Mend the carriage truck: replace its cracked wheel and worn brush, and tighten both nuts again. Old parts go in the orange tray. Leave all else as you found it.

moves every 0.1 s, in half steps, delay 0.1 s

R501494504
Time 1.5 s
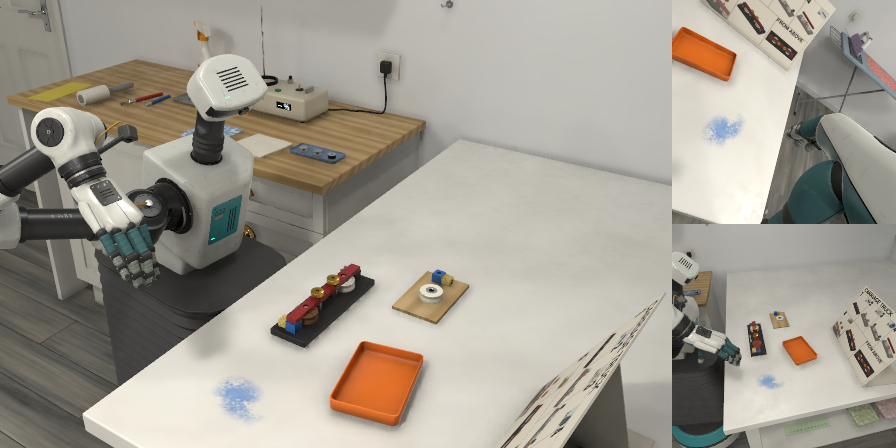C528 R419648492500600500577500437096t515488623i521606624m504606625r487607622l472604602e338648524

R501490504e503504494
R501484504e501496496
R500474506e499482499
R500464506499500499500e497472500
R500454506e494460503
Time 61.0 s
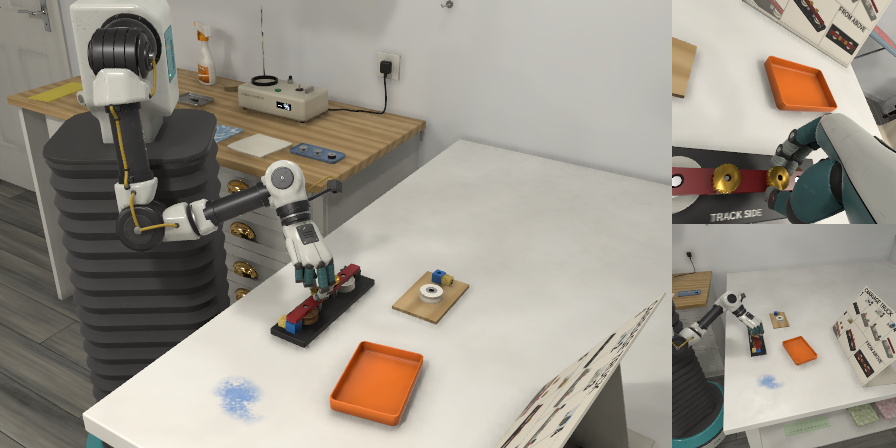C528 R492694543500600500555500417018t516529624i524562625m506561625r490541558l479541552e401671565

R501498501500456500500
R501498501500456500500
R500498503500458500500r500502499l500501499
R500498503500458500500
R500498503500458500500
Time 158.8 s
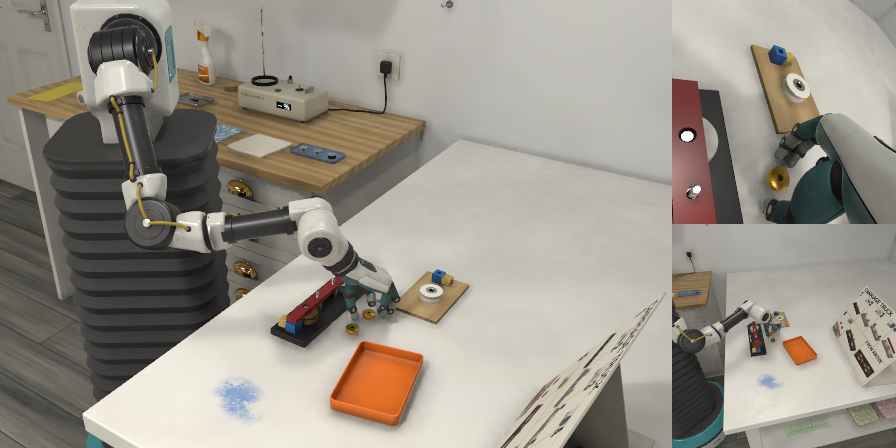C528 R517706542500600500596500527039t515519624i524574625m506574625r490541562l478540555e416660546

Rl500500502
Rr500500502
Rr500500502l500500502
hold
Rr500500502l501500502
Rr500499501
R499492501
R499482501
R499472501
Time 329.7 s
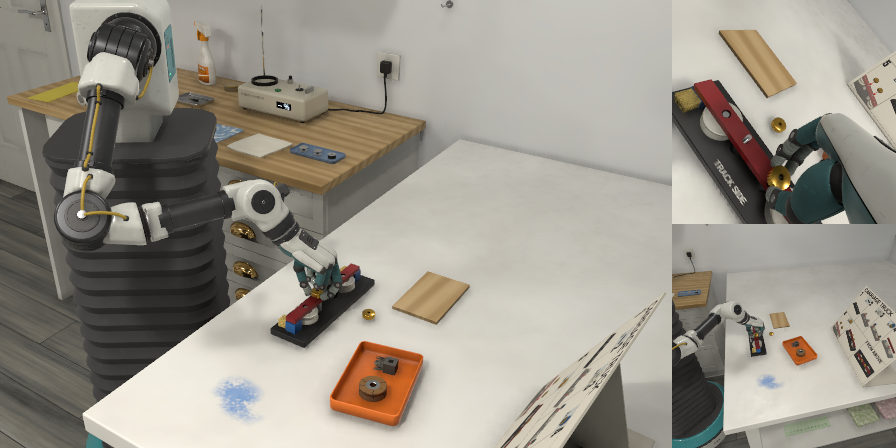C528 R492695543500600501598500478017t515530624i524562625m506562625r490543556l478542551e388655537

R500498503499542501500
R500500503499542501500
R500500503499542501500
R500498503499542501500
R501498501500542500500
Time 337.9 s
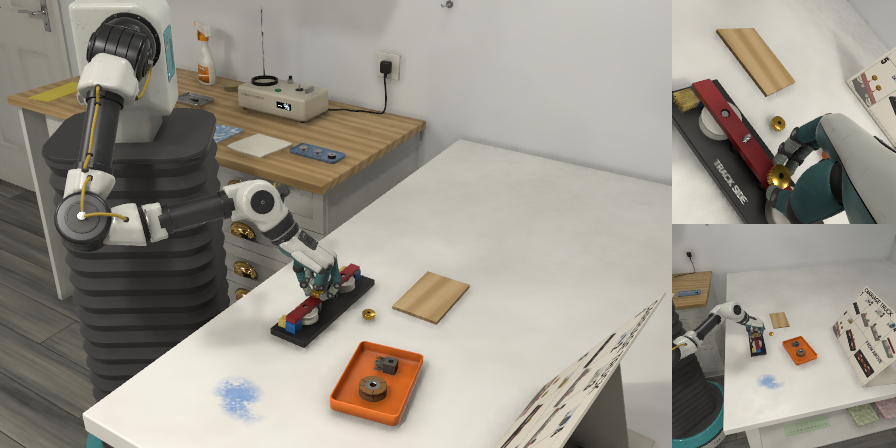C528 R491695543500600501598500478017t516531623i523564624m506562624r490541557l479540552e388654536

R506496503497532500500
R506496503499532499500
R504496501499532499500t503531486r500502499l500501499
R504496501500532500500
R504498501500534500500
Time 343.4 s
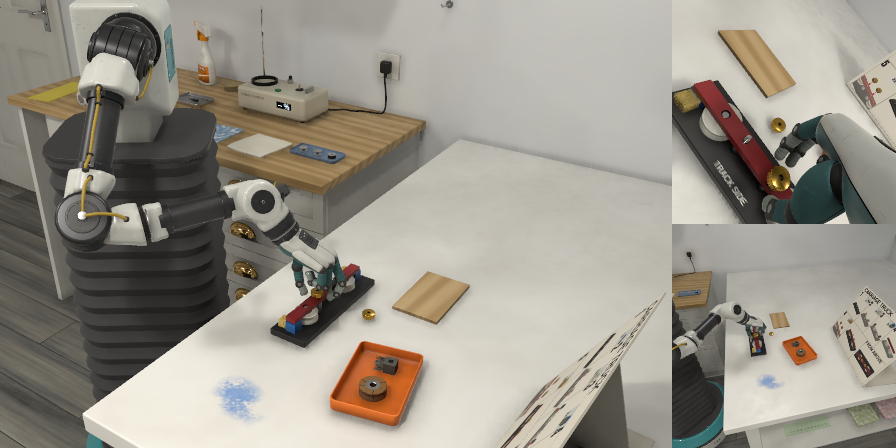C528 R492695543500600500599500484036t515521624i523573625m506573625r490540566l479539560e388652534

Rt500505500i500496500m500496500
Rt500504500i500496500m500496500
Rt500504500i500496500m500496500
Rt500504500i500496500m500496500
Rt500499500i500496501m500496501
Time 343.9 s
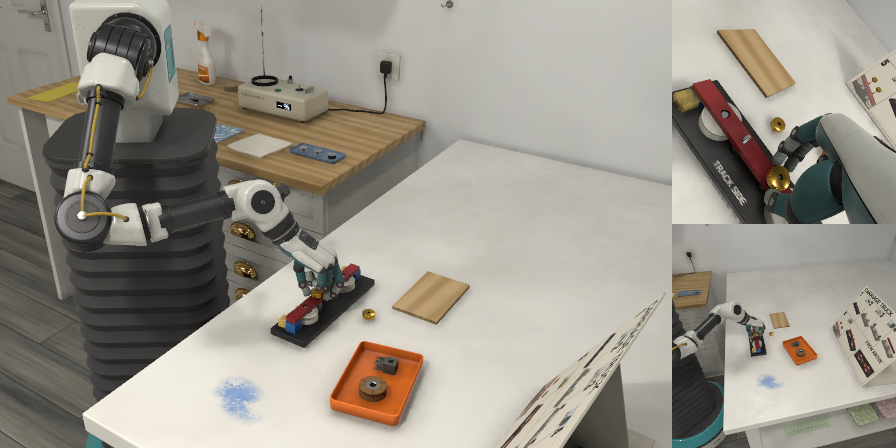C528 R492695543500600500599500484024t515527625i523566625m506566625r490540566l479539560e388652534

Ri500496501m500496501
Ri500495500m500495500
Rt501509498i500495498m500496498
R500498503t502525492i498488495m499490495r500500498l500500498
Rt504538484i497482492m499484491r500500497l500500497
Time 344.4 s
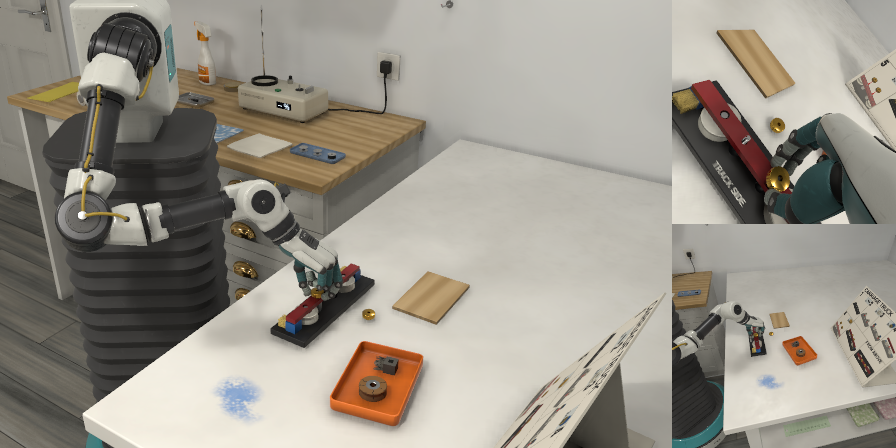C528 R492695543500600500599500484019t515528624i524562625m506562625r490540566l479539559e388652534

R500496503500504500500t505540481i497479491m499482491r500500497l501500497
R501496504500514500500t505536484i497479492m499484493r500500497l501500497
R503498506500522500500t505537483i496478491m499485493r500500497
R501498507500526500500t506538481i495477490r500500497l500500498
R503498506500526500500r500500497l500500498
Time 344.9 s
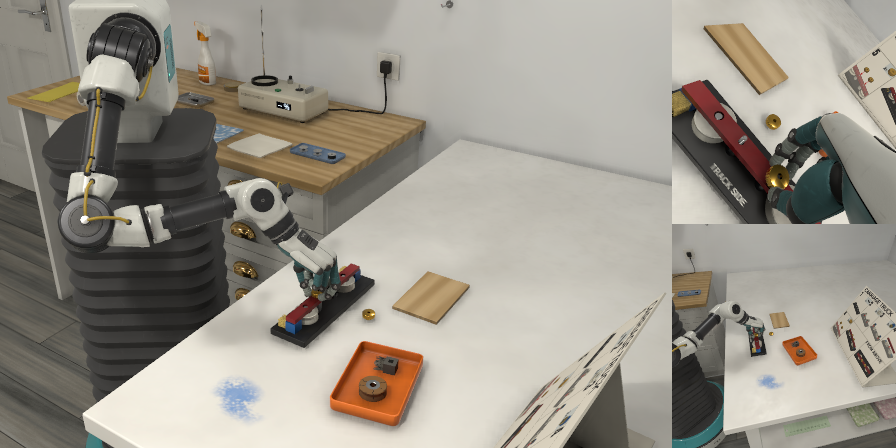C528 R491695543500600500596500472015t513531624i526562625m505559624r490540561l479539555e388657539

R503498506501526501500l500500498
R503496508501526501500t509537482i492478490r500501497l500501498
R503496508500526500500
R504496507500526500500t513535482i491477489m500489494l500501499
R504496507500528500500
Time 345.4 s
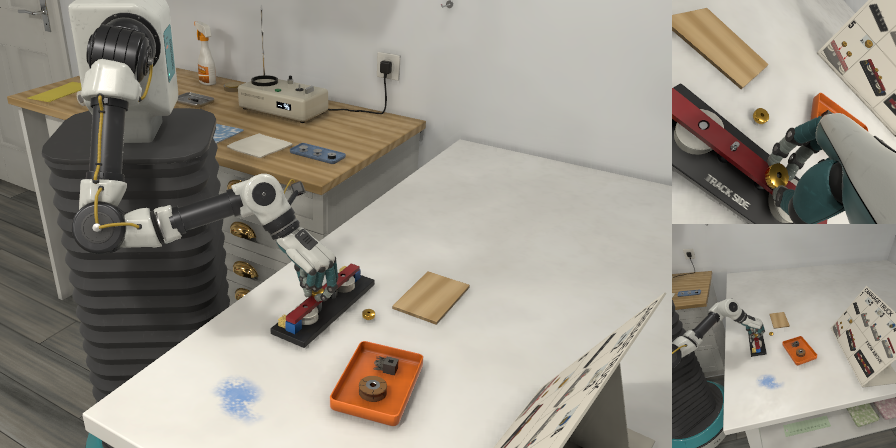C528 R491695543500600500587500451012t509533623i525562625m505557623r490541557l479540552e391663549

R504496507500530500500t515535482r500501499l500501499
R506496508500532500500m501491495
R507496507500532500500
R509496508500532500500t509536482m500493497r499502499l500501499
R510496507501532499500
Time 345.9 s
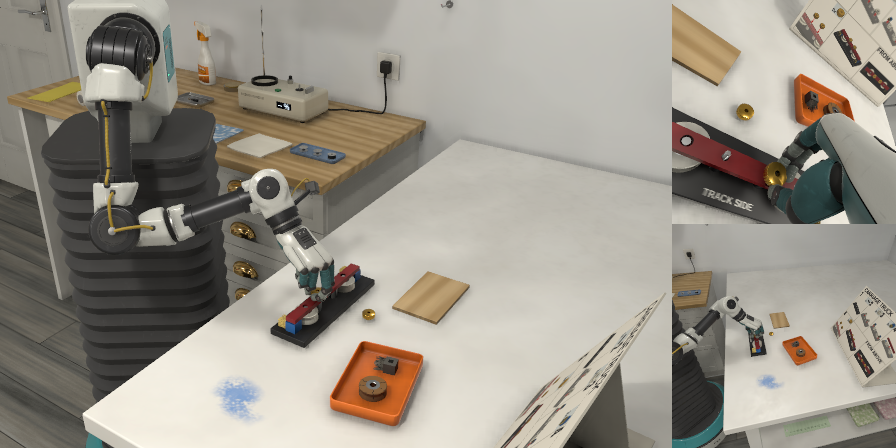C528 R490695542499600500572500431012t514532623i516564625m505554622r490542556l478541551e396668559

R510496507501532499500
R510496507501532499500
R510496507500532500500
R510494507500532500500
R510496507500532500500
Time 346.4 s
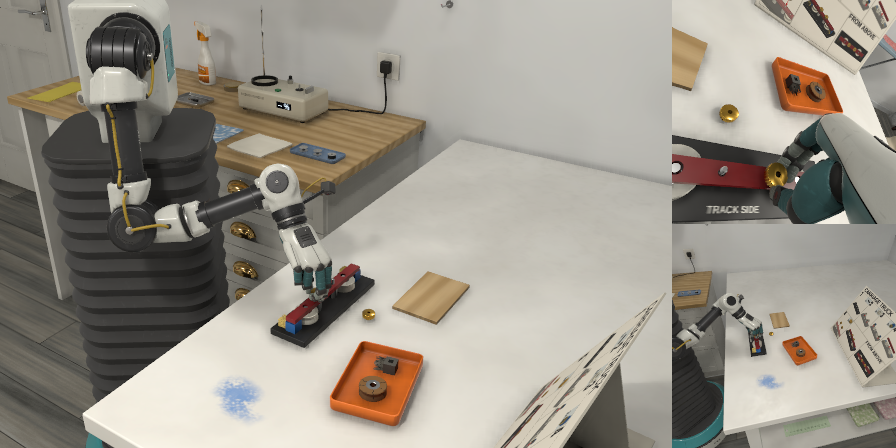C528 R490695543499600500552501415012t512533623i516564625m505555622r490543556l478542550e402671568

R510496507500532497500
R509496506500532497500
R509496506500532500500
R510498504500532500500
R513498507501532499500t511535482i504474489m501495497
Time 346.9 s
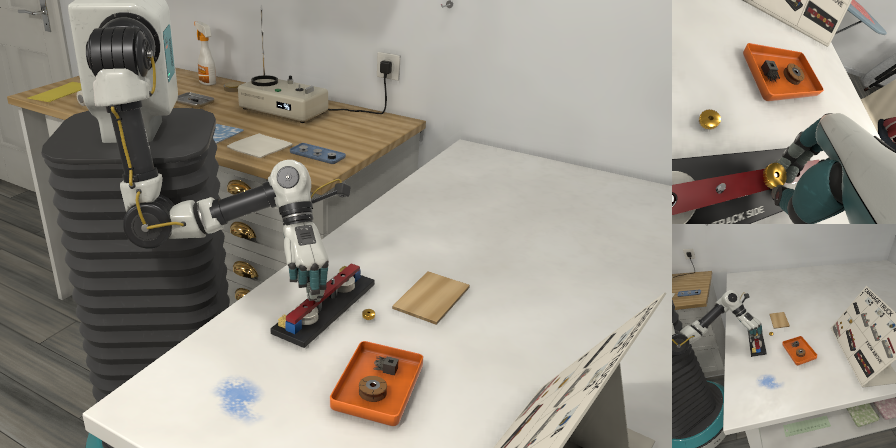C528 R490695543499600500528500404009t510534623i516562625m505553622r490543556l478542550e408672574

R514498506501532499500
R514498506501532499500
R513498504501532499500
R513498507501526499500t514531485i503478492m500489494
hold
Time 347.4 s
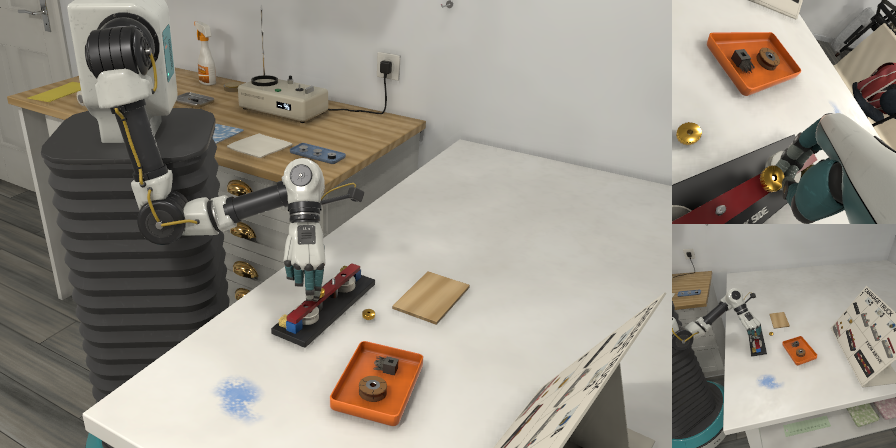C528 R490695542500600499503499400000t507550617i519556624m506557623r490543556l478542550e414671577

Rt512520490i501482493m499483492
Rt510517491i498481492m497481491
Rm500479490
Rt509513493i497482492m504480490
Rt508507498i497485495m502483492
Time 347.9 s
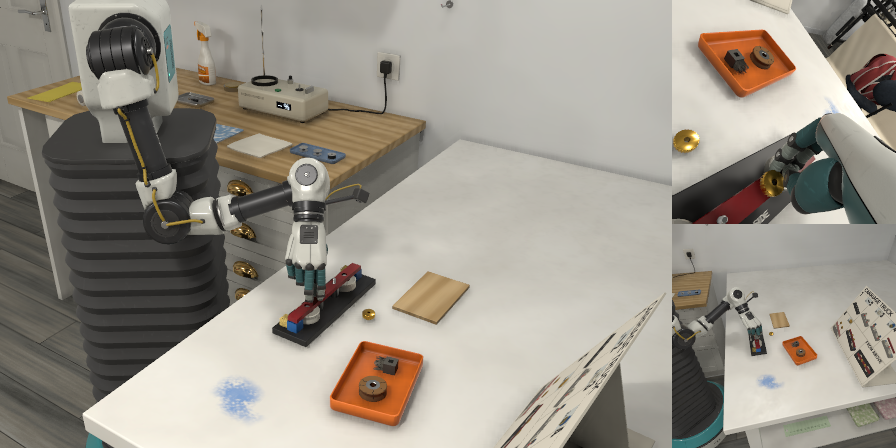C528 R491695542500600499501499400000t510556615i523555625m503559626r490543556l478542550e415671577

Rt507500501i498489496m503487494r500501499
R507500513t506493504i499493498m502490496
Rt505490505i500494498m499491496
R509496514t505488506i499496498m499493497
R509490514t505486506r500499501l500500501
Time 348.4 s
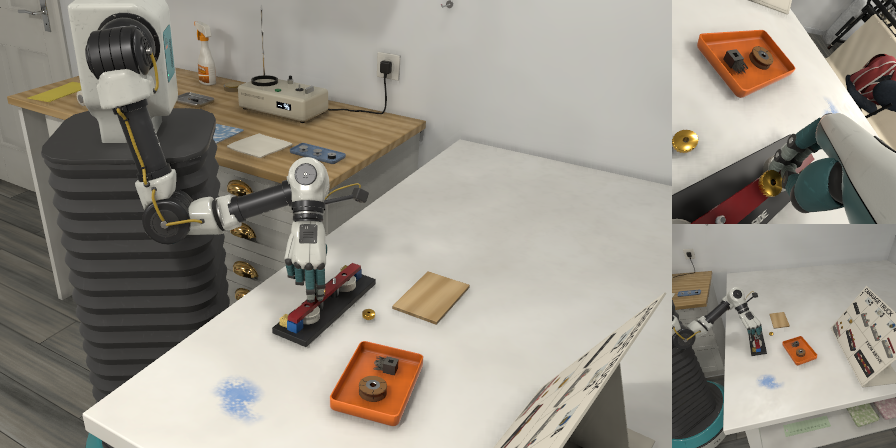C528 R491694542500600499501499400000t511555617i524556626m506560627r490544555l478542550e415671577

R509482514t505485507i499497499m500494498r500499502l501499502
R509476511t505485506r500499503l501499503
R507474510t505486506i500497499m500496498r500499503l501499503
R506478506i500497499r500499503l500499503
R500486500r500499503
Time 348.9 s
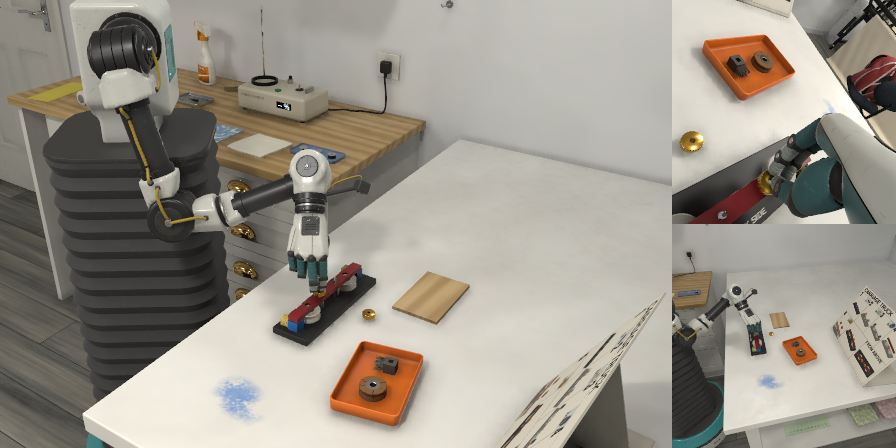C528 R492690544500600500501500400000t515539623i523553625m506555625r490542559l478540554e417671577

R499492499r500499503l500499502
Rt500502501i500497501m500497501r500499506l501499505
R499496501t500503501m500496501
Rt500504500
Ri500497499m500498499r500500501
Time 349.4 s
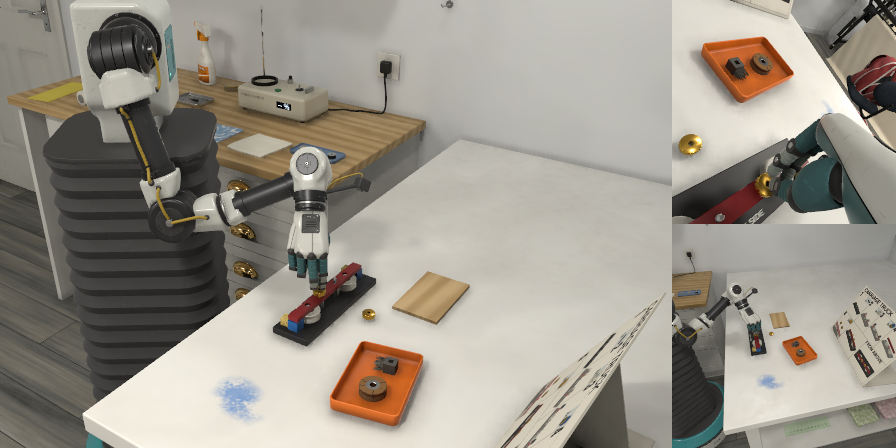C528 R492690543500600500501500400000t515541625i524551626m507551626r490540566l479539560e417671577

Ri500498499r500500499l500500499
R499496501r500500498
hold
Rl500500499
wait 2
R506496503500486500500t500500499i500501500m500501500
R513496501500472500500t500492500i501509501m500510501r500500501l500500501
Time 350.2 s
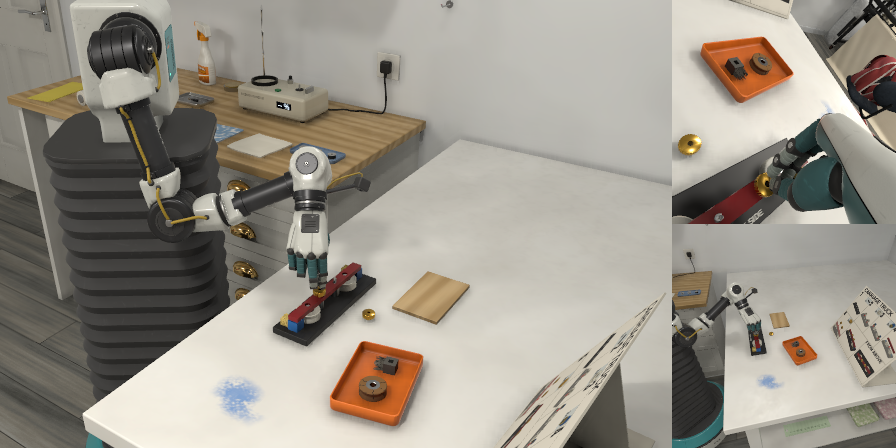C528 R492689543500600500502500400000t515541625i524551625m507551625r490540564l479539558e417671577

R516496501500464500500t500483501i500519501m501519501
R517496500500462500500t500481500i501520500m500519500r500500502l500500501
R517498503500462500500i499514499r500500501
R518498501500462500500i499506499
R518498501500464500500
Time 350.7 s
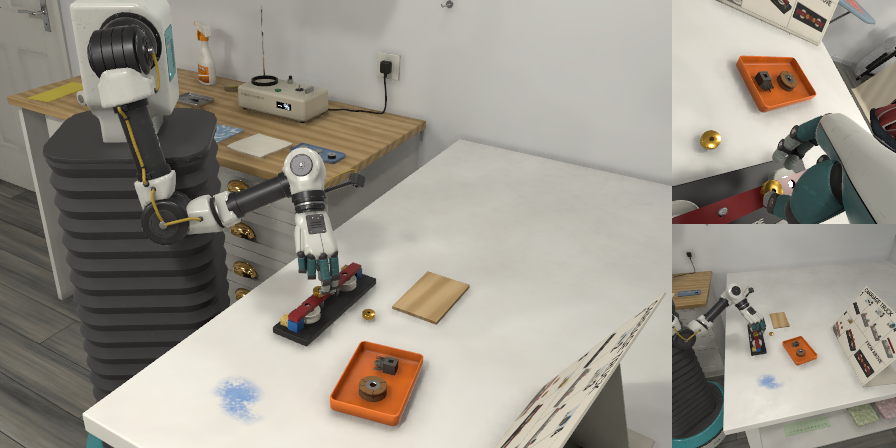C528 R496690543500600500531500405036t515522624i524573625m507572625r490540566l479539559e414671573

R517496500500464500500
R518496501500464500500
R518496501499462499500
R518496501500462497500
R517496500501462499500
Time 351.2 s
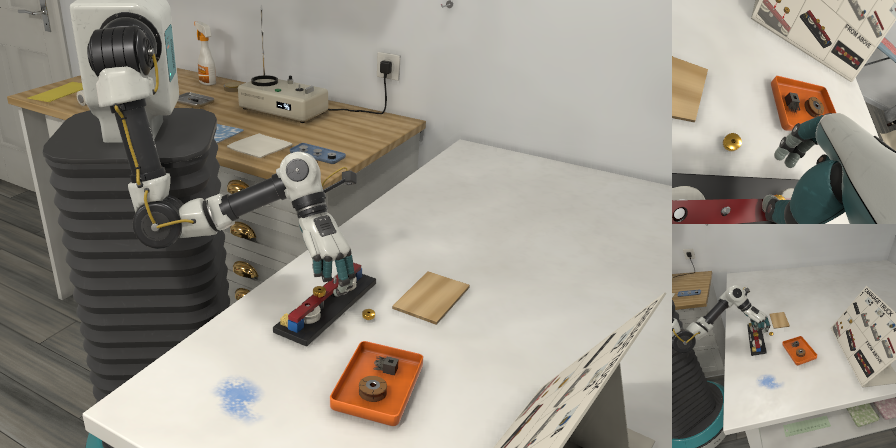C528 R501689543499600500559500419038t515520624i524573625m507573625r490540566l479539559e411670567

R518496501501464499500
R518498501500464500500
R518500501500462500500
R520504500500462500500
R520506500500462500500
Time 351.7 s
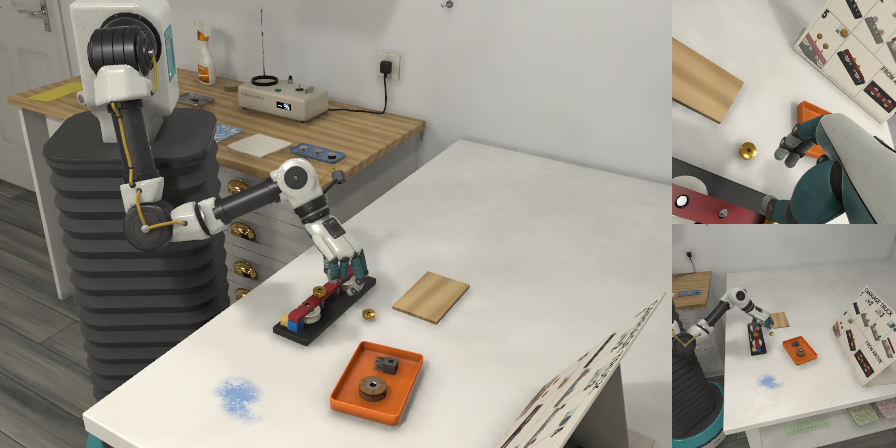C528 R505690542499600500581501441038t515520624i524573625m507573625r490540566l479539559e409667558

R523506500501462499500
R523506500501460499500
R521506498500460497500
R521506501499460499500
R521506501500462500500
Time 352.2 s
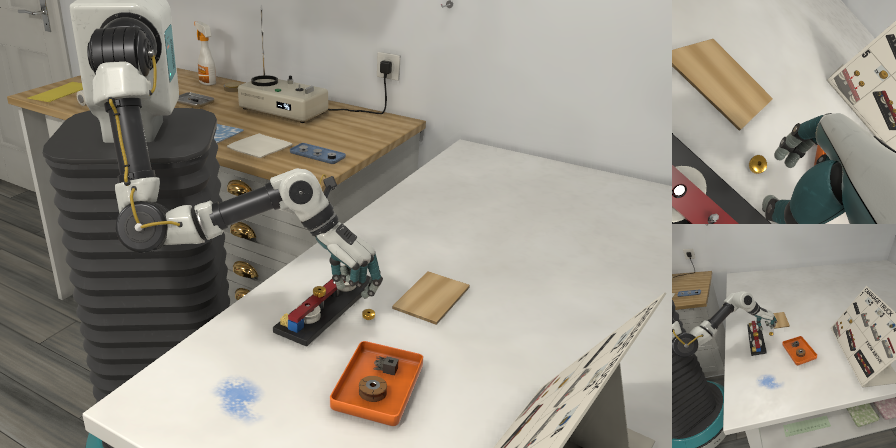C528 R510692542500600500596500471038t515520624i524573625m507573625r490540566l479539559e409663550

R523506503500462500500
R523506500500462500500
R521506501501462499500
R520508500501462499500
R511526500500466500500
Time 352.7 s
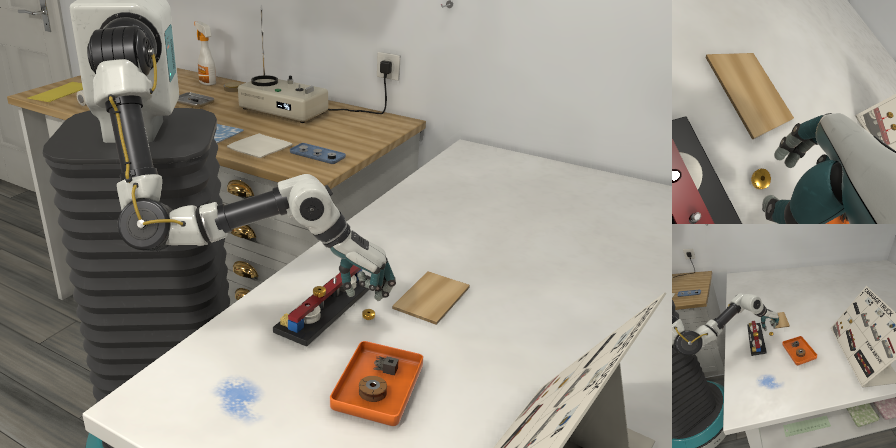C528 R516694541500600500600500502038t515520624i524573625m507573625r490540566l479539559e414659546

R504538501500472500500
R500530503500484500500
R499512501
hold
hold
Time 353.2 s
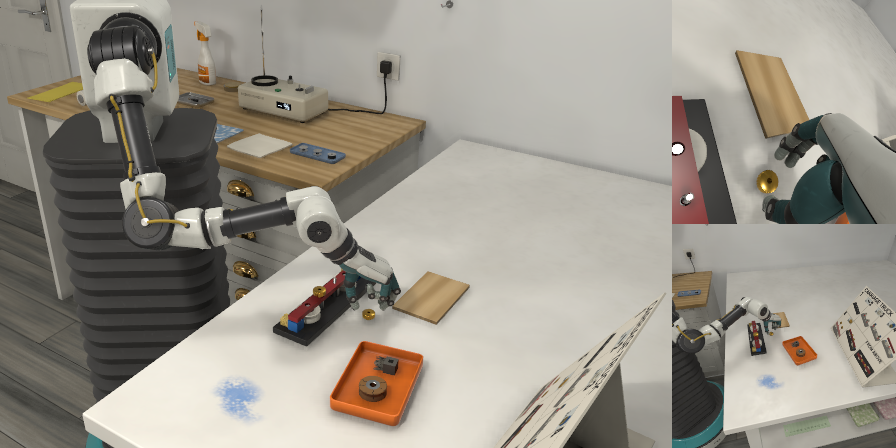C528 R517701541499600500598501518038t515520624i524573625m507573625r490540566l479539559e415659546

hold
R497504503
R497512503
R499518504
R500518503
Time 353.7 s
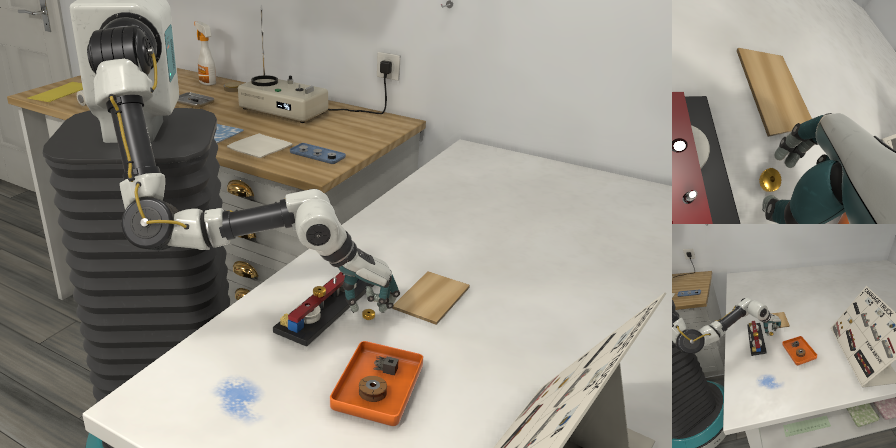C528 R517703541499600500598501518038t515520624i524573625m507573625r490540566l479539559e415660547

R500512503
R500506503
R499504501
R499504501
R499502501
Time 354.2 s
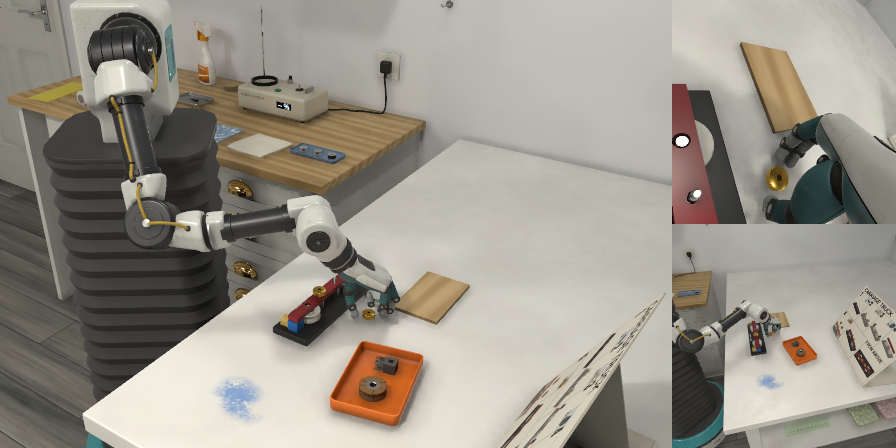C528 R517706541499600500598501518038t515520624i524573625m507573625r490540566l479539559e415661548

hold
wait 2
Rt500505500i500496500m500495500
hold
Ri500496500m500495500
Rt500504500i500496500m500495500
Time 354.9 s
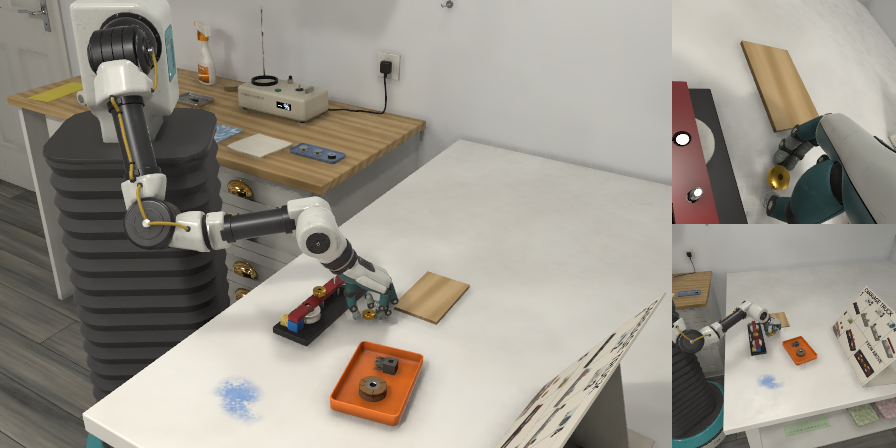C528 R517706542499600500598501518029t515525624i524570625m507568625r490540566l479539559e415661548

Ri500496500m500495500
Rt500503500i500496500m500495500
Rt500503500i500496500m500495500
Rt500499500i500495500m500499500
Ri500495500
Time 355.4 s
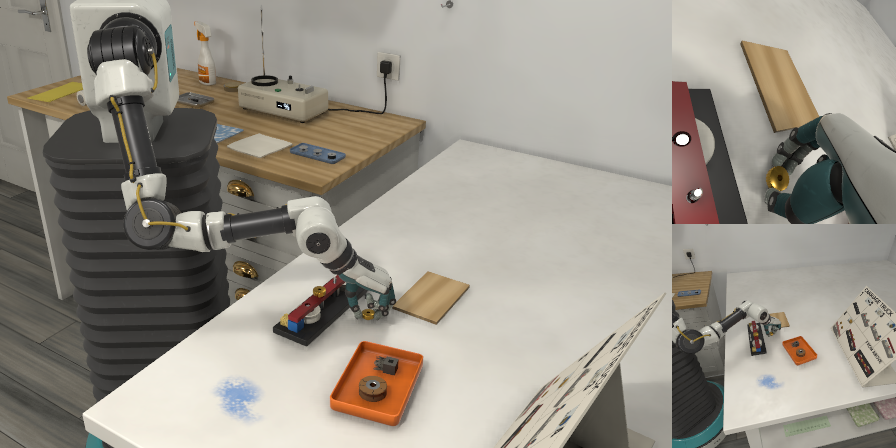C528 R517706542499600500598501518021t515527624i524564625m507563626r490540566l479539559e415661548

Rt500504500i500499500m500497499
Rt501512498i499498499m499494498r500500498l500500499
Rt501512497r500500497l501500497
Rt501512497i499496499m499494498r500500497
Rt500512496i499494498m500493497r500500497l501501497
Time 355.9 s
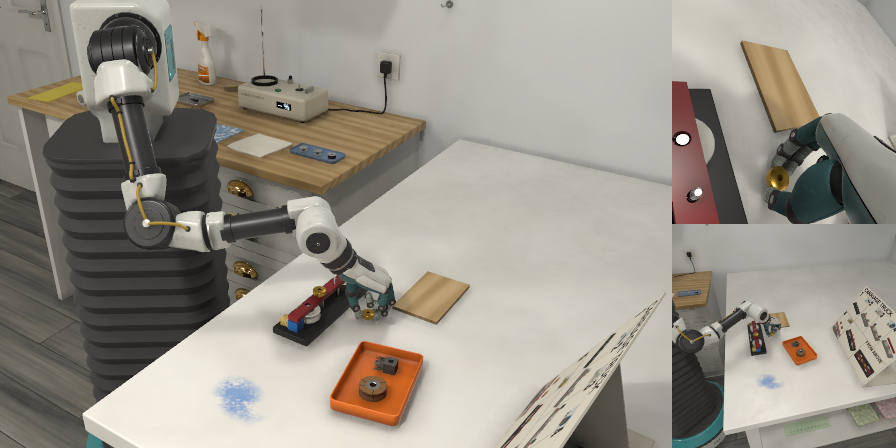C528 R517706541499600500598501518019t516529624i523563626m506562626r490540563l479539557e415661548

R500492503r500500497
R500486503r500500497l500500498
R500482503t500512497r500500497l500500498
R499480501
R499482501r500501497l500501498
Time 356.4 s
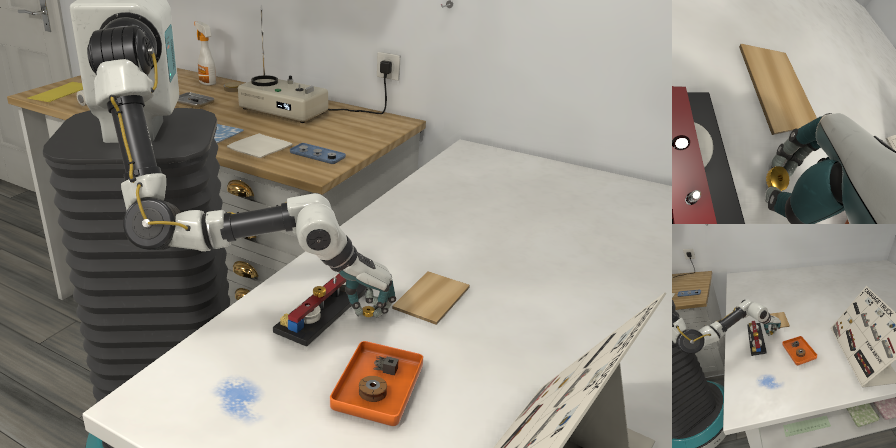C528 R517704542499600500598501518019t516529624i523563625m506562625r490540559l479540553e415660547

R499480501
R496472504
R493462507r500501499l500501499
R490456507500502500500
R489456509
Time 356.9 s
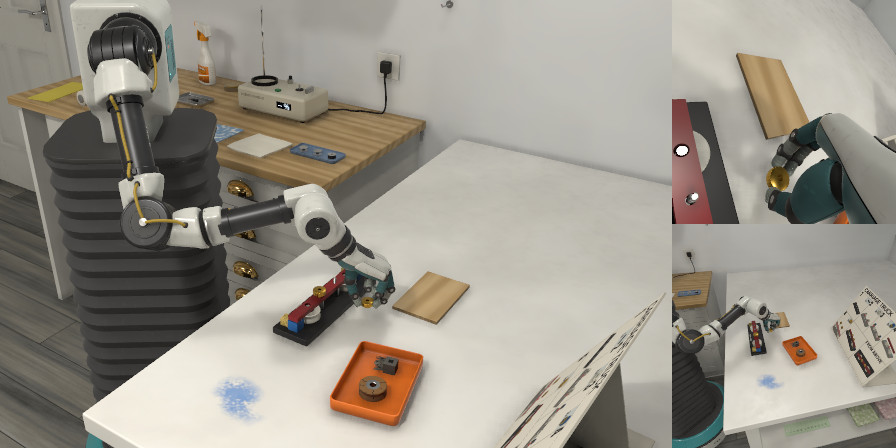C528 R516697542500600500598500518019t516529624i523562625m506562625r490542557l478541551e414659544

R486462511500504500500r499501499
R483470517
R480474520500502500500
R479478521500502500500
R473484524500504500500
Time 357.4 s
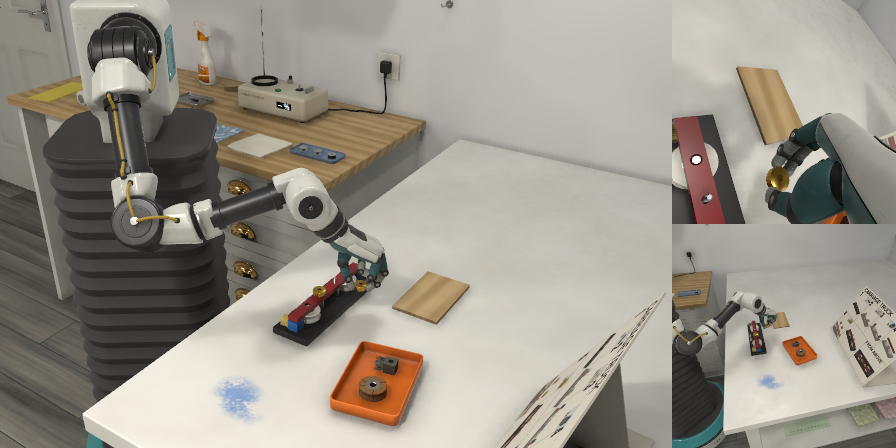C528 R512690546500600500599500516019t516529624i523562625m506562625r490542556l478542551e410658542

R470492527500504500500
R470496527500504500500
R472498528500506500500
R472498528500506500500
R473498527500504500500
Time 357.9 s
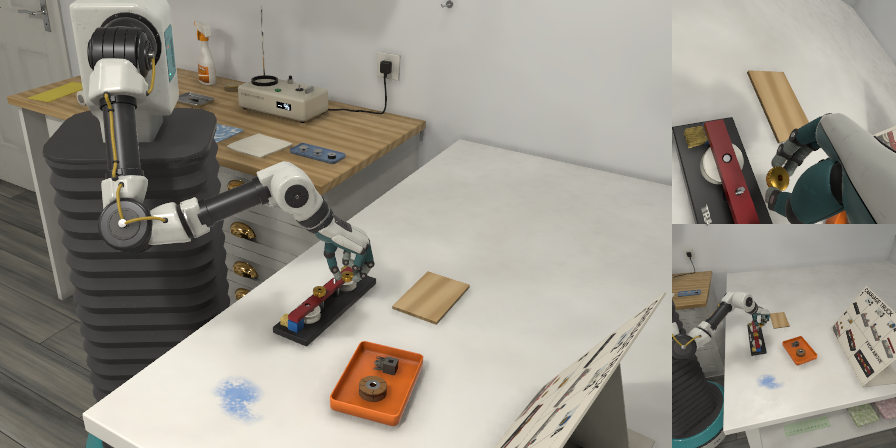C528 R505690552500600500599500511019t516529624i523562625m506562625r490542556l478542551e403660543

R476500521
R483504517
R486504514
R489504514t499512497r500501500
R490502510
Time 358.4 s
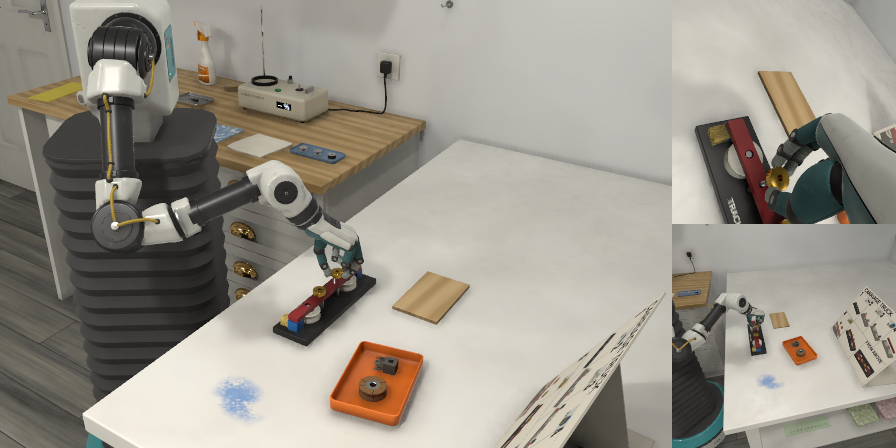C528 R501691555500600500599500510019t515529624i523562625m506562625r490542556l478542551e399661545

hold
R500496503500502500500
Rt500513497
hold
R500498503t500514496m500493497
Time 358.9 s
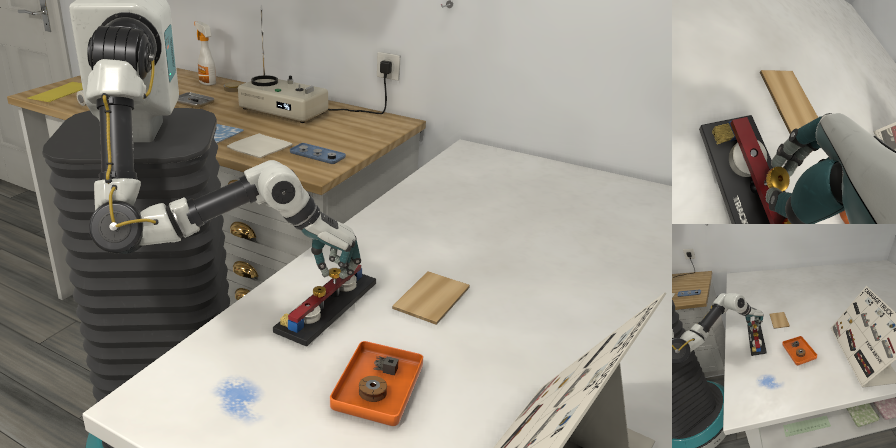C528 R500691556500600500600500510019t514529624i523562625m506562625r490543556l478542551e399662546

hold
Rt501514496
R500498503m500492497
Rt501515496i500494498
hold
Ri499494498
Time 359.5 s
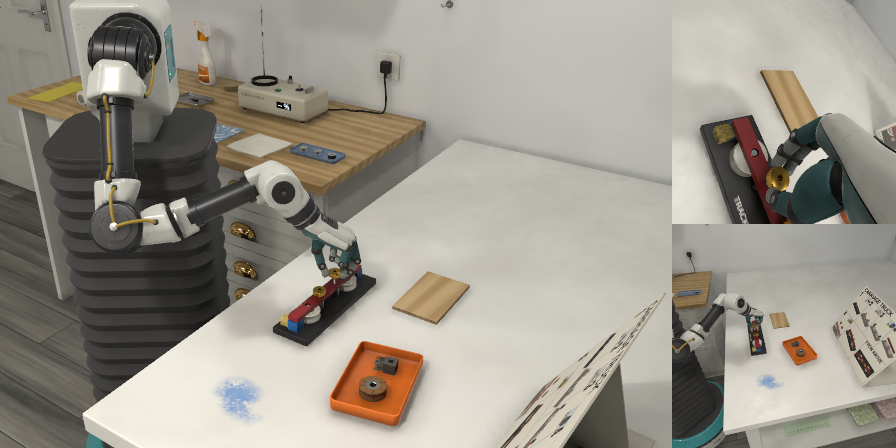C528 R500691556500600500600500510018t514529624i524562625m507562625r490543556l478542551e399662546

Rt501516495m499491496
hold
R500498503i499493498
R500500503
hold
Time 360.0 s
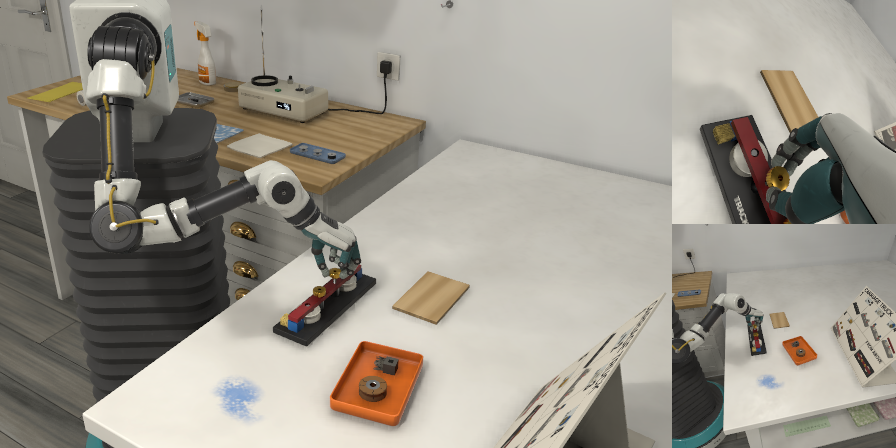C528 R500691556500600500600500510018t515529624i524562625m506562625r490543556l478542551e399662546

R500502503
hold
R500502500
R500500500
R500502500
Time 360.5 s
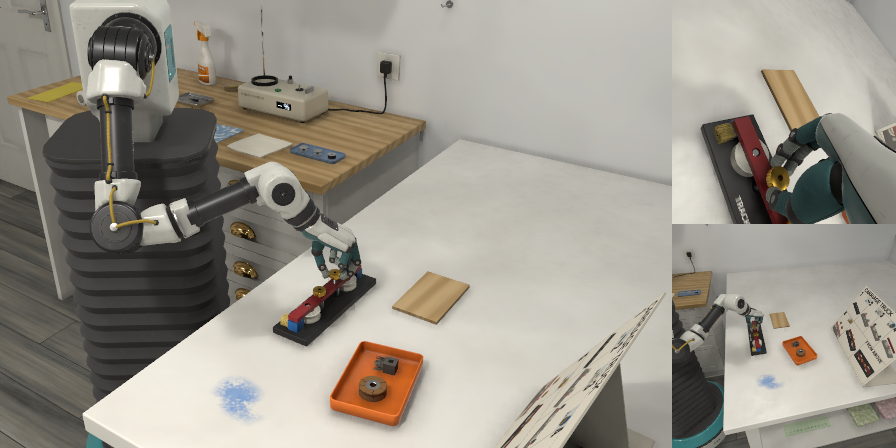C528 R500692556500600500600500510018t515529624i524562625m506562625r490543556l478542551e399662547

Rt502516495
R500502503
hold
R500502503
hold
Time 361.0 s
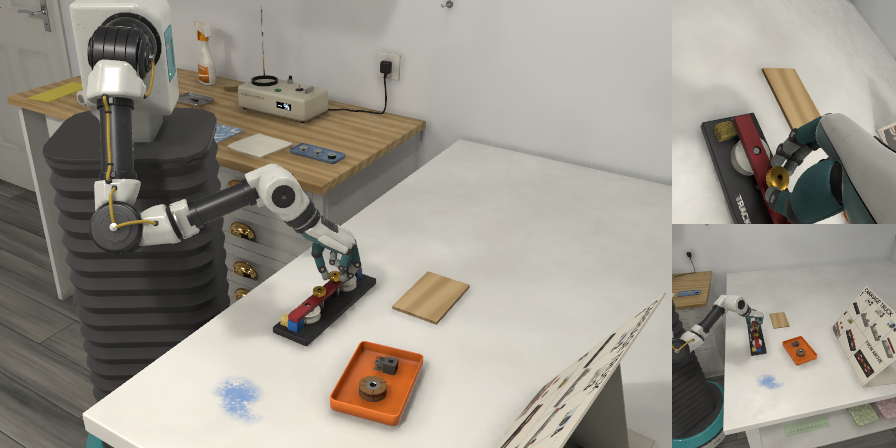C528 R500693556500600500600500510018t515529624i524562625m506562625r490543556l478542551e398662547

R500502503
hold
hold
hold
R500498503500512500500t502519494i498491497m499489496
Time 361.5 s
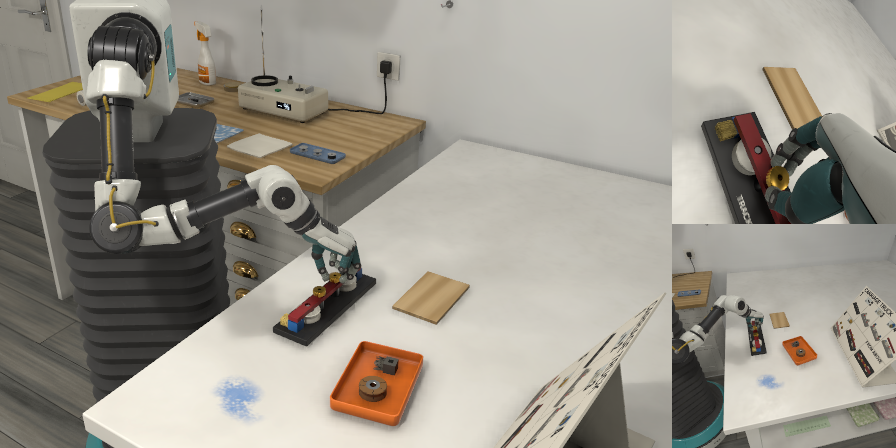C528 R500694556500600500600500510018t515529624i524562625m506562625r490543556l478542551e398663548

R500498503500526500500t502520494
R500500503500534500500
R500500503499534501500
R500500503499534501500
R501502501500536500500t501520493
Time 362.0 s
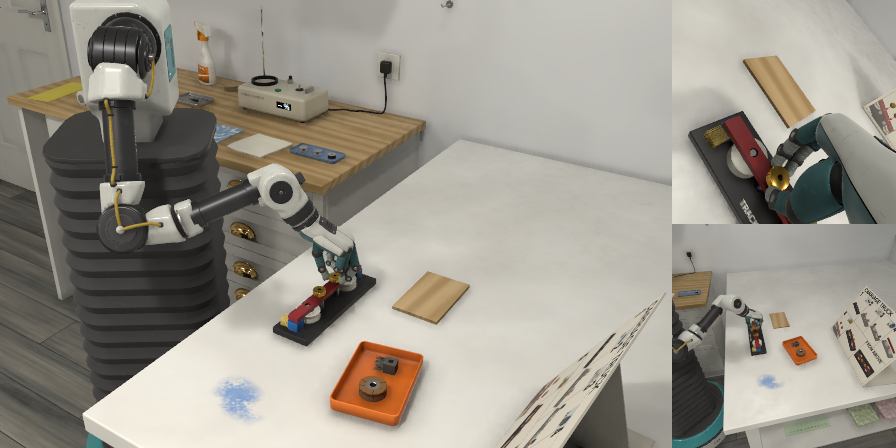C528 R500694556500600500599500485017t516529624i523562625m506561625r490543556l478542551e399668558

R501502501500538500500
R500500503500538500500
R500500503499538501500
R499502501499538501500
R500502503499540501500
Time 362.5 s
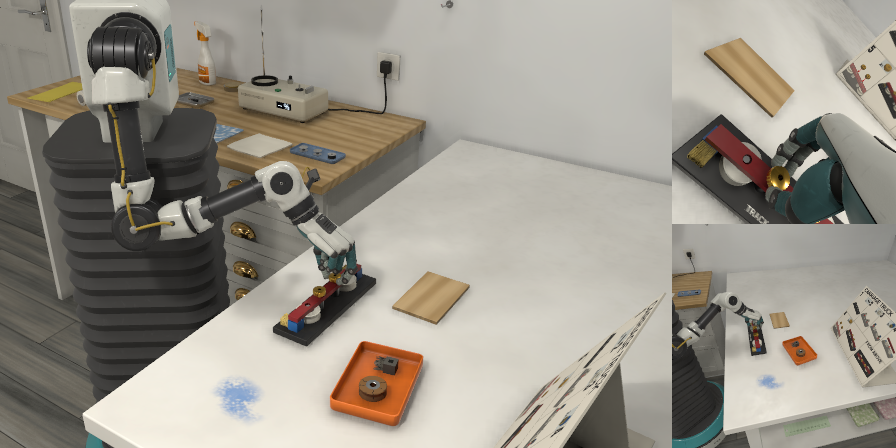C528 R500694556500600500589500455017t515529624i523562625m506561625r490543556l478542551e402672570

R500502503500540500500
R500502503500540500500
R500502503500538500500
R500502503500538503500
R500502503500538503500
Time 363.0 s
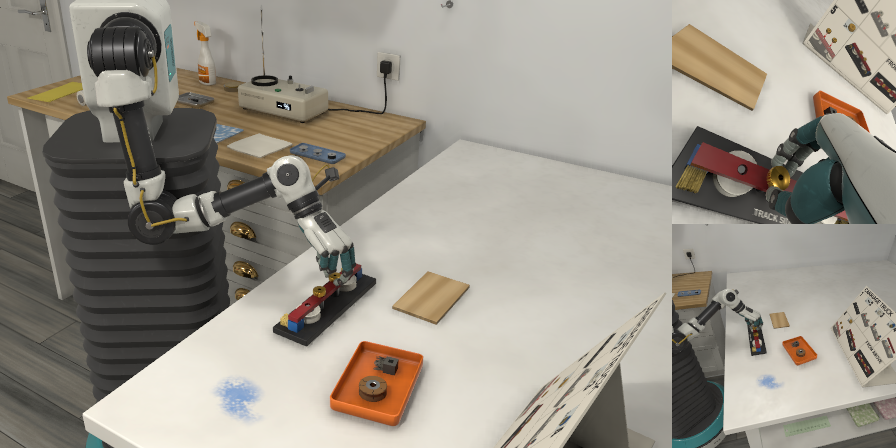C528 R500694556501600500570500429017t515530624i523562625m506561626r490543556l478542551e408673581

R500502503499540501500
R500502503500540500500
R501502501500540500500
R501502501501538501500
R501502501499538501500
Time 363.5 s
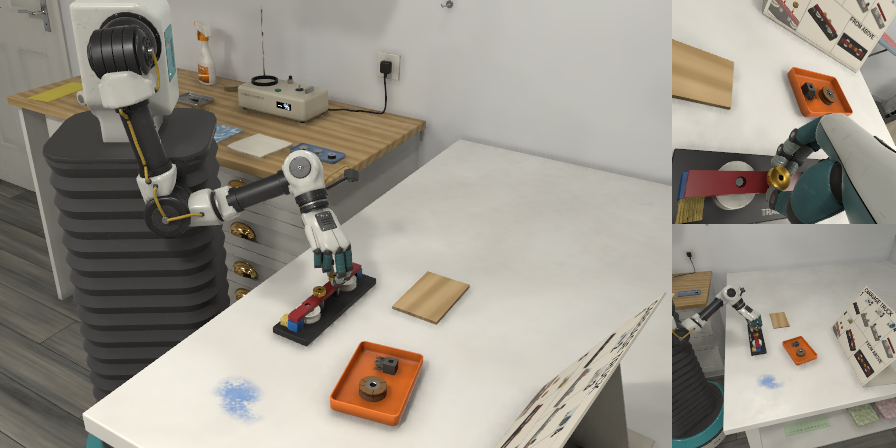C528 R500694556501600500543500410017t515529624i523562625m505561626r490543556l478542551e414672587

R500500503499538501500
R500502503500540500500
R500502500501540501500
R500502500501540501500
R500502500500536500500
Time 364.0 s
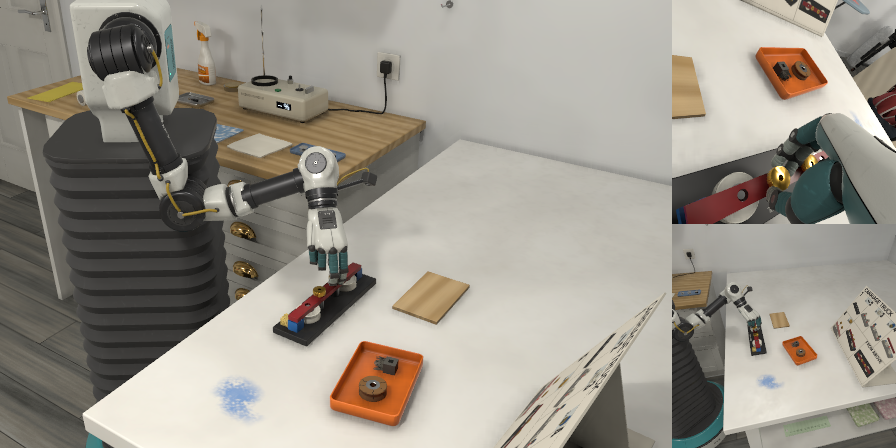C528 R500694556500600500512500401017t515529624i523562625m505561626r490543556l478542551e421670591

R501502501500524500500
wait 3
Rt501510498i499496499m500494498
Rt499500500i500499500m500499500
Rt500498500i500502500m500502500
Rt500497500i500504500m500504500
